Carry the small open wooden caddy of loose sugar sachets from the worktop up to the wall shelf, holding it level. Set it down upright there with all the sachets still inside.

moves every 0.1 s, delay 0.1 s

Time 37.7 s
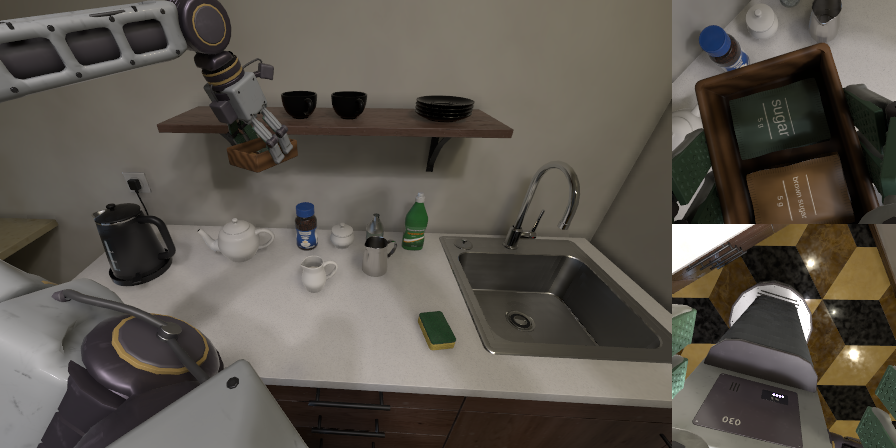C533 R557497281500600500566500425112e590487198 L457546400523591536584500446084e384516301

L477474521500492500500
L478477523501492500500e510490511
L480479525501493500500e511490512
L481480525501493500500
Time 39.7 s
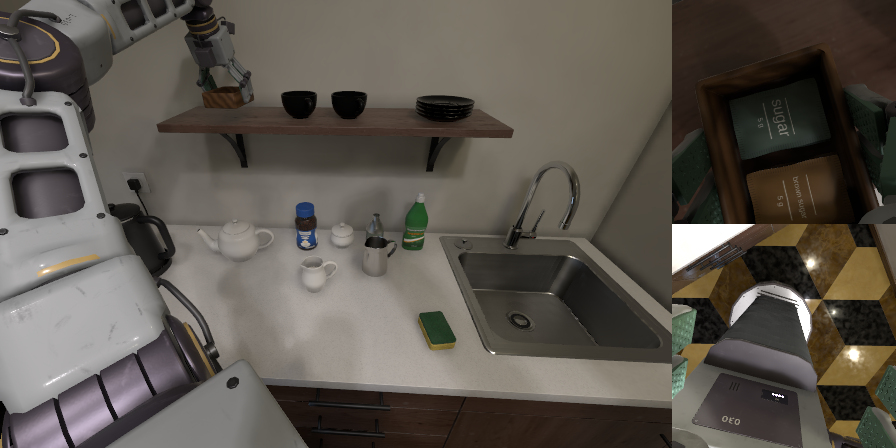C533 R557497281500600500566500425112e590487198 L428532456506591541599500487084e416511337

L499503511501497500500
L498503509
L497502506501498500500
L498502505501498500500
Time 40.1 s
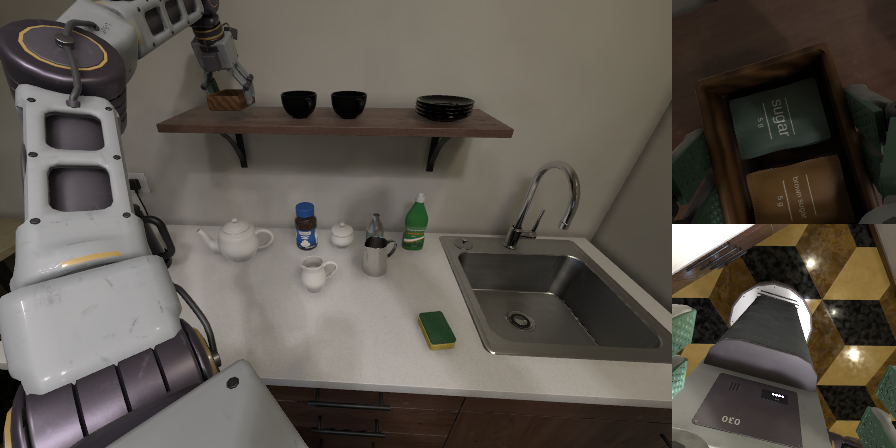C533 R557497281500600500566500425112e590487197 L427535462504591542600500491084e420513341

L499501503500498500500
L500502502
hold
L500500499501499500500
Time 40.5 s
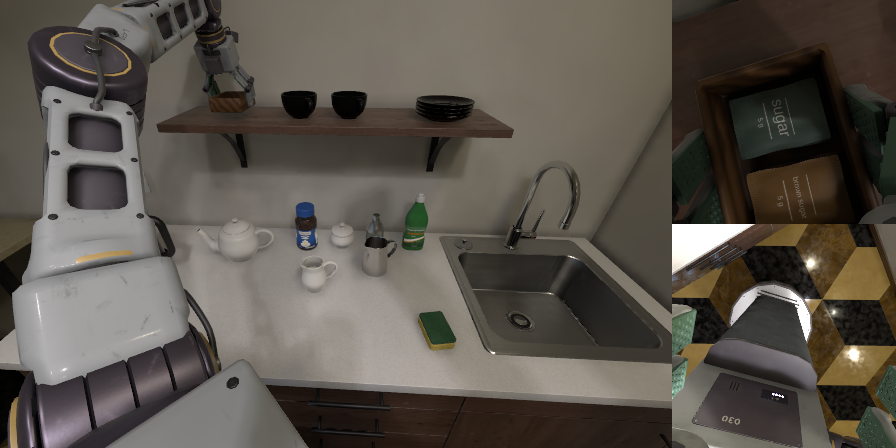C533 R557497281500600500566500425112e590487197 L427536465503591542600500493084e423514344

hold
hold
hold
hold
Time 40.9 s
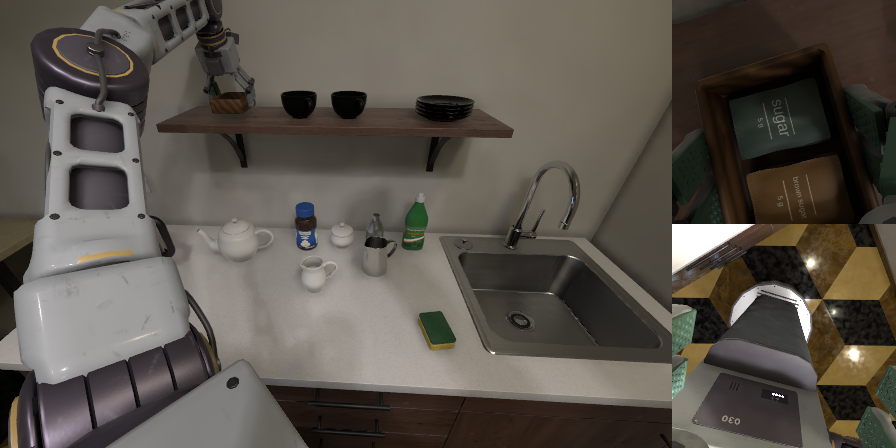C533 R557497281500600500566500425112e590487198 L427537465503590542600500494084e423514344

hold
hold
L500498496
L500497495
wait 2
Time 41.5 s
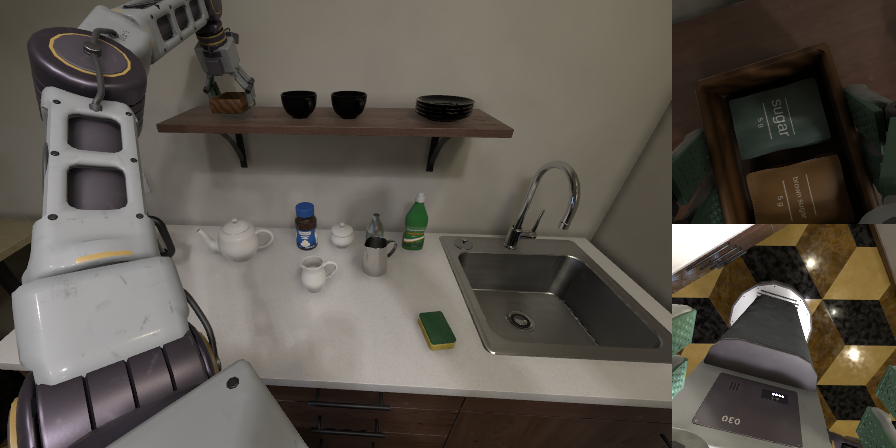C533 R557497281500600500566500425112e590487198 L427536465503590543600500494084e423514343

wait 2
L500499497
L500500496
L500501496
L500502496
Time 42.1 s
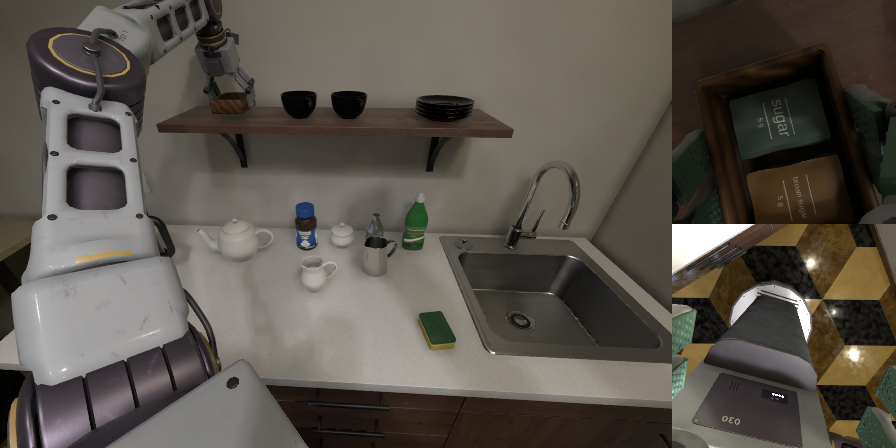C533 R557497281500600500566500425112e590487197 L427537465503591542600500494084e422514343

L500502497
L501502497
L501502497
L500502497
